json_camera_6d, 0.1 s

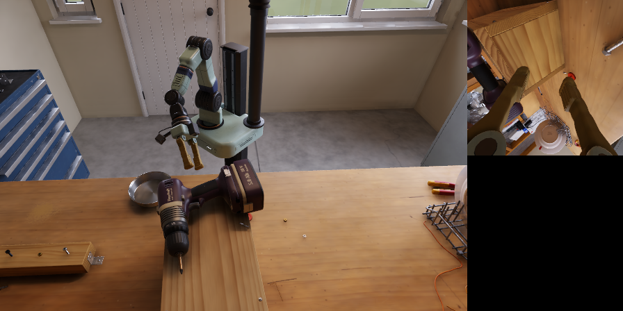R -124 27 864, 30 93 -21, 39 8 92, 45. Camera 1646, -1 -76 -66
{"arm": {"position": [-0.124, 0.027, 0.864], "rotation": [-0.870, 0.359, 0.338, 0.390, 0.082, 0.917], "gripper": 0.045}}

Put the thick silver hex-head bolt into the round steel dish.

{"arm": {"position": [-0.127, 0.033, 0.880], "rotation": [-0.828, 0.341, 0.445, 0.448, -0.077, 0.891], "gripper": 0.045}}
